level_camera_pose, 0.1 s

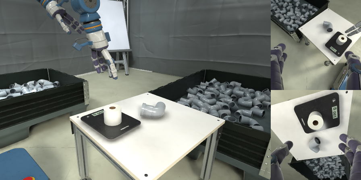R -103 143 618, 23 96 14, -54 0 84, 104, tips 0 -61 145, 12 60 147, -12 60 147. L -286 1 852, 68 73 0, -5 5 -100, 126, tips 0 75 145, 12 -74 147, -12 -74 147. Camera 776, 1 33 95, 100 -2 0
R474536405523596514446500584104t500500500i500500500m500500500 L429500463568573500495505400126t500500500i500500500m500500500

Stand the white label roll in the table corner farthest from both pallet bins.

R474541405523596514446500584104t500501500 L428505463568573500495505400126
